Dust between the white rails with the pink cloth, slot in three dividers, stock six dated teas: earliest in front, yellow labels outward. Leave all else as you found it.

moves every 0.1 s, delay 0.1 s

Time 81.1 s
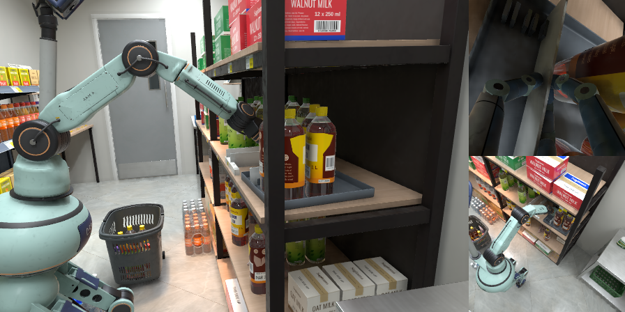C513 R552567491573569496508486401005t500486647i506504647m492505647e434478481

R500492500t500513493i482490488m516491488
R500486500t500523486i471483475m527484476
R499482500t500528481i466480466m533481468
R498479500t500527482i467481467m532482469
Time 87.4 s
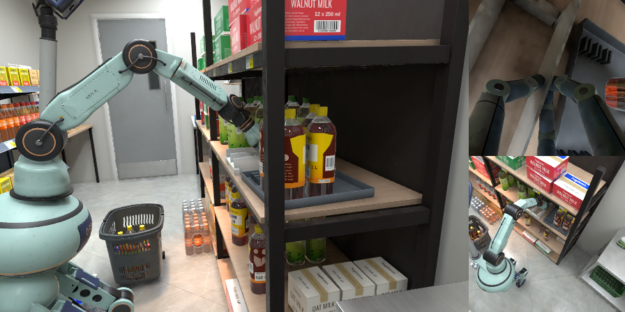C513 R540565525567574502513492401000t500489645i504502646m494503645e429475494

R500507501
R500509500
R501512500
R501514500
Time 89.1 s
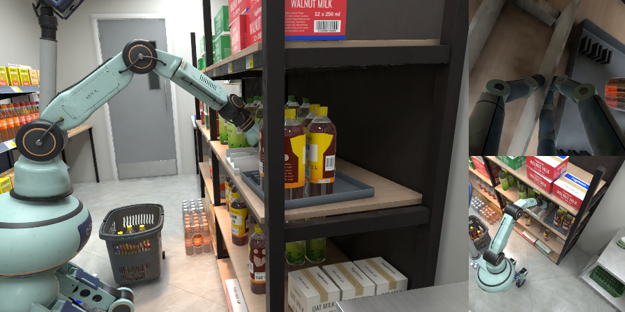C513 R540564525567574502513492401000t500489645i504502646m494503645e429475494

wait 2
R500499500
hold
R500499501
R500499501501499501500
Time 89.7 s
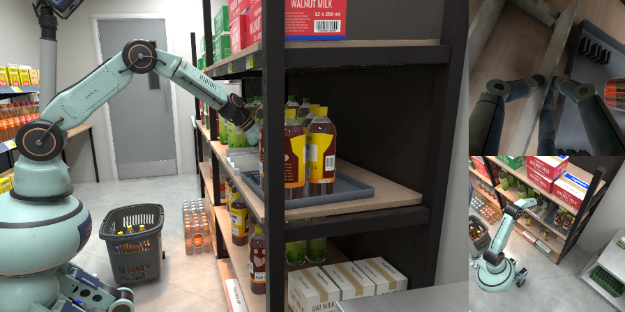C513 R540564525567574502513492401000t500489645i504502646m494503645e428475494

R500500501502499501500
hold
hold
hold
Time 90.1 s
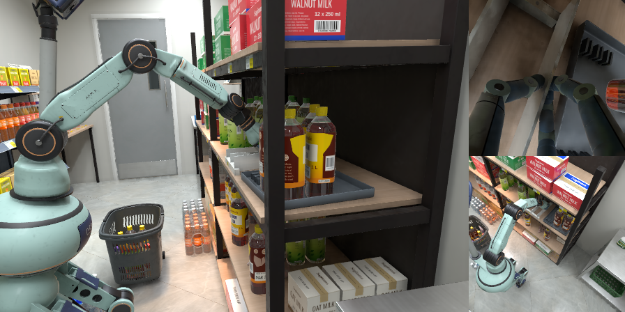C513 R540564525566575504514493401000t500489645i504502646m494503645e429475494

hold
R500501500
R500503500
R500504500
R500505500
R500506500
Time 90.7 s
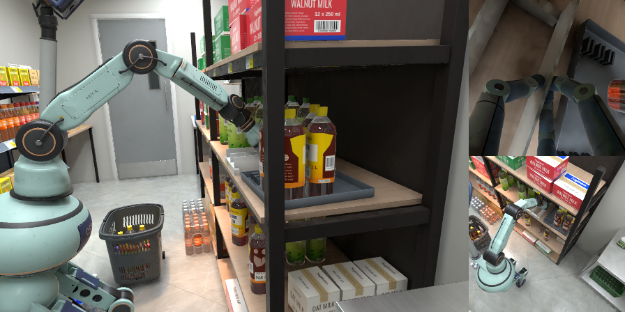C513 R540565525566575504514493401000t500489645i504502646m494503645e429475494

R501506500
R501506500
R500504500
R500503500
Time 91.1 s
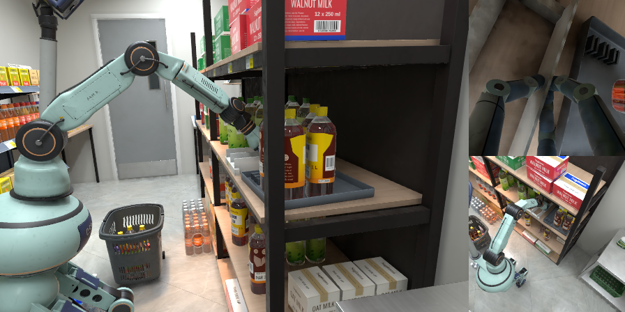C513 R540568525566575504514493401000t500489645i504502646m495503645e430477494

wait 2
Rt500520488i474485478m525486480
Rt500507497i490494494m509495495
Rt500499500i501500500m499500500
Rt500497500i503501500m497501500
Rt500495499i504502499m496502499
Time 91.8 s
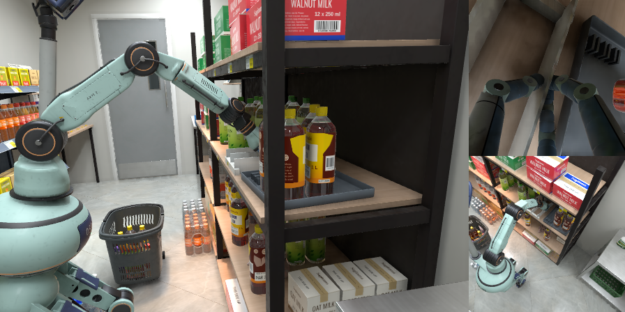C513 R540568525566575504514493401002t500487646i505504647m493504646e430477494

Rt500482500i518510500m485509500
Rt500470501i531517500m474515501
Rt500465501i537521500m466520501
Rt500461501i537521500m463521501
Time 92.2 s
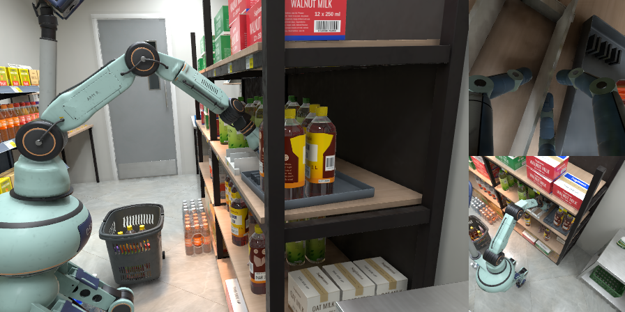C513 R540569525566575504514493401045t500465646i525514647m476514646e430477494

Rt500460500i535520500m464521500
Rt500470500i526515500m472516500
Rt500484499i519511499m479512499
Rt500495499m476511496
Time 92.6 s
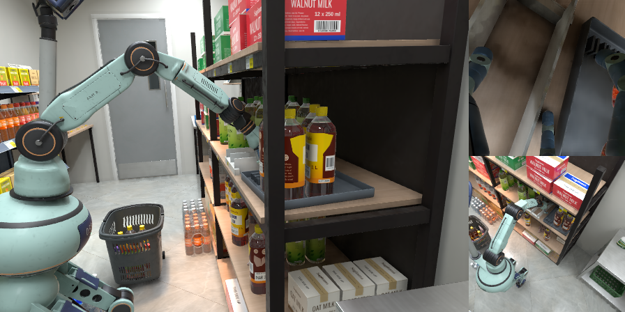C513 R540568525566575504514493401128t500420647i564537648m447533649e430477494

Rt500498500m474512493
Rt500499500m471513490
Rm469513487
R500507498501500500500m468512486
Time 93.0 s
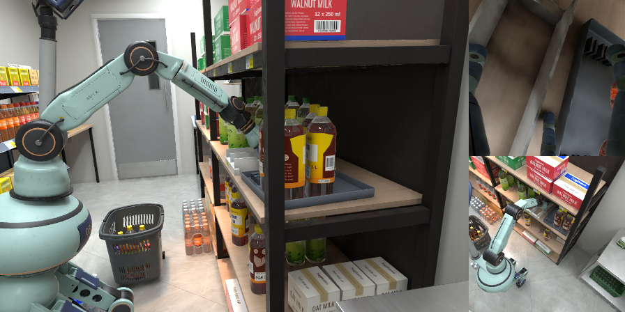C513 R540567526566575504514493401139t500418647i571541647m443538651e430477494

R499504498m467512484
R498498497m466512483
R497487498m471508483
R496475499m481502488
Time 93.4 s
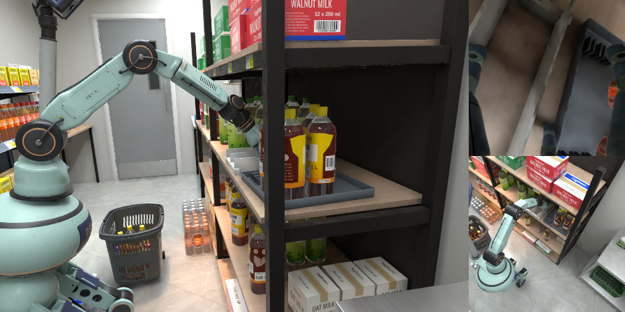C513 R540565525566575504514493401142t500418647i571541647m418549641e429476494

R494464499m506495504
R492463499m517492511
R493475498500505498500m519492511
R494488496500510497500m513495507
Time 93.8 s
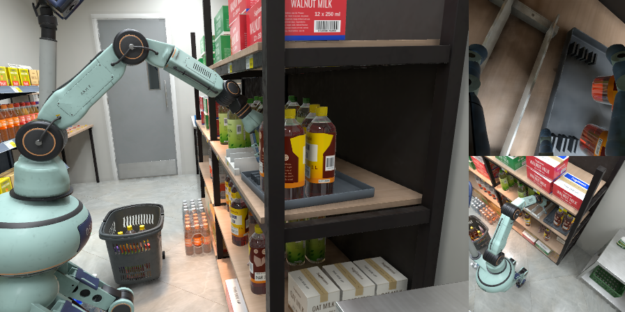C513 R537551525567574504513494401142t500418647i571541647m419545642e423468492

R493497494500513496500
R492501493500516495500
R491502491500520494500
R491502489500524493500
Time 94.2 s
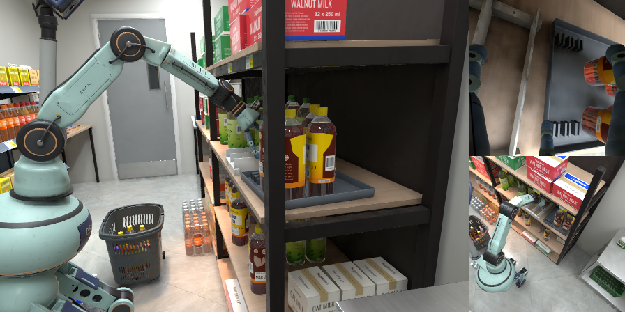C513 R534550521571570489491494401142t500418647i571541647m428541647e420466494

R490500486499529492500
R489499483497533492500
R490497480496535492500
R491496478496536492500
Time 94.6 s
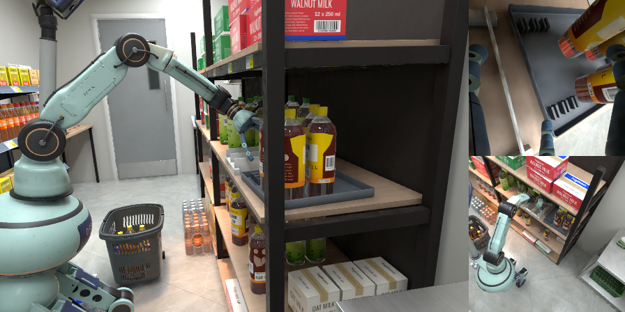C513 R529549514566562457449496414142t500418647i571541647m429541647e421470499

R492495475494536492500
R494494474491534492500
R496494472489533492500
R499494472488531493500
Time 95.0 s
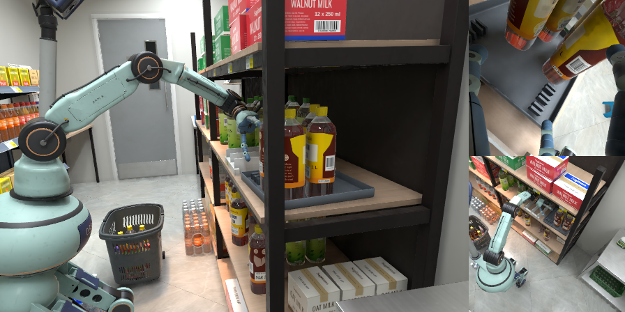C513 R525546502542549424413498451142t500418647i571541647m429541647e429483506

R500496474488526495500
R501498478489520497500
R501499485492513498500
R501500491495508499500
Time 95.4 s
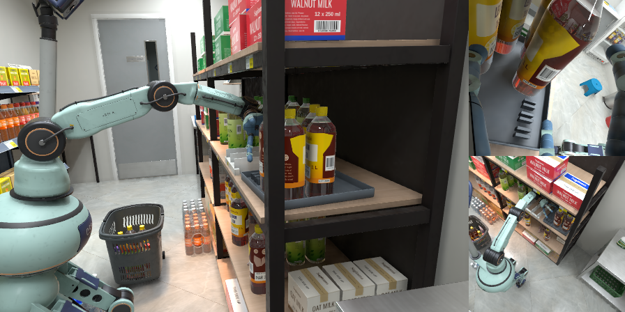C513 R525543491515534407401500484142t500418647i571541647m429541647e439506509

R500500496
hold
hold
hold
hold
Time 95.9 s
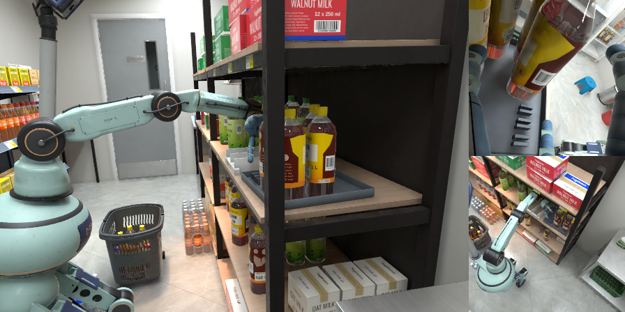C513 R525543490511531406401500488142t500418647i571541647m429541647e441514509

hold
R500500495
R500500490
R500500482
R501500475
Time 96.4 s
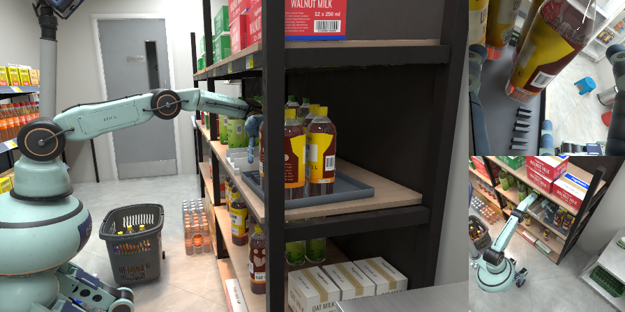C513 R525543488511531405401500488142t500418647i571541647m429541647e441512508

R502500471
R503500472
R503500475
R502500480
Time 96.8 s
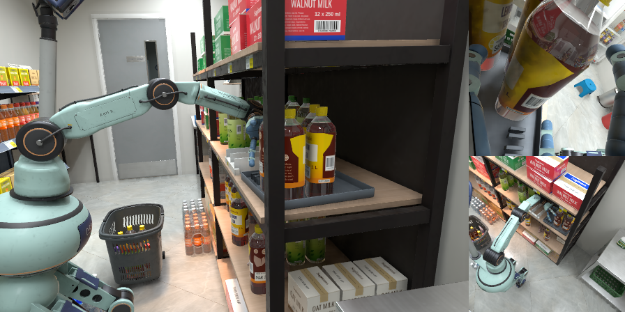C513 R525543476511531405401500488142t500418647i571541647m429541647e441503502

R501499487
R501500493
hold
hold
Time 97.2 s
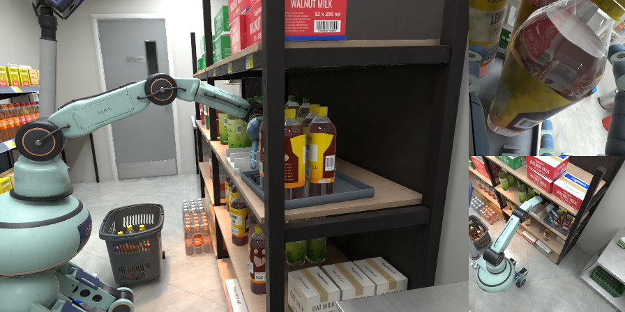C513 R526543470511531406401500488142t500418647i571541647m429541647e441500498

hold
Rt500501499i496498500m502499499
Rt500503501i481489506m516491505
Rt500525507i481489506m519489506
Rt500528507i481489504m519489505
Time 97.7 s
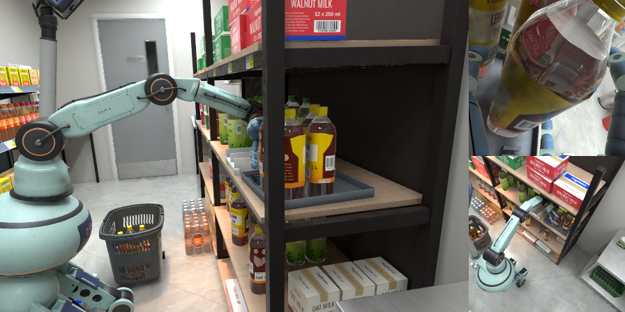C513 R526543469511531406401500488135t500420647i562536649m436537649e441500498

Rt500528506i481489502m519489503
Rt500529502i481489501m519489501
Rt500528500i481489500m519488500
Rt500528499i482487499m518486499
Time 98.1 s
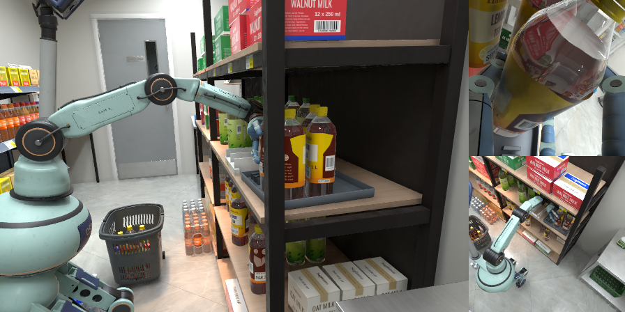C513 R526543470511531406401500488092t500445654i544528652m454530653e441500498

Rt500530498i484484499m516483499
Rt500532497i487484499m514483499
Rt500532496i489484499m513483499
hold
R499500499
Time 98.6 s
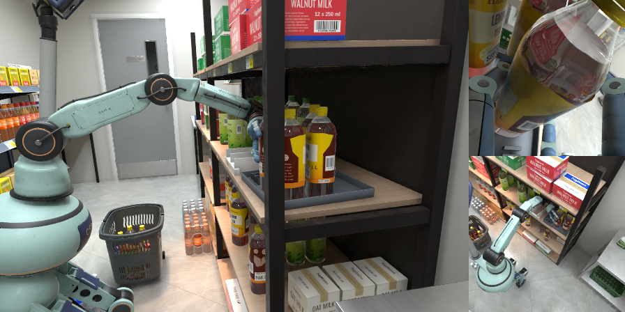C513 R526543470511531406401501488088t500449654i541530652m456531653e441500498

R499498499
R499494499
R499485500
R499477500500499500500
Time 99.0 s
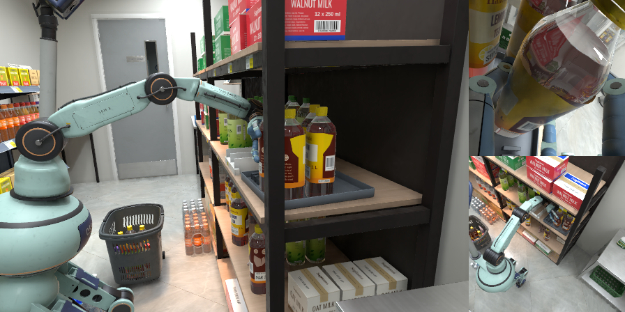C513 R526543469511531406401500488087t500451654i540532652m456532653e441500498

R495475501500495500500
R489476503499490500500
R483479504500485499500
R478484505501481499500
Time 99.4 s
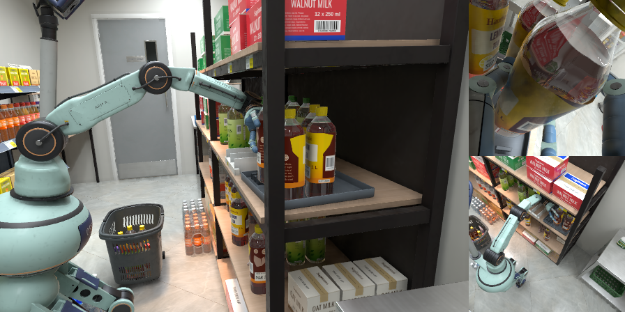C513 R525534470518531407402499480087t500451654i539532652m456532653e436488497

R475488506501478500500
R473490507500475500500
R472492510500471500500
R471493513501469500500
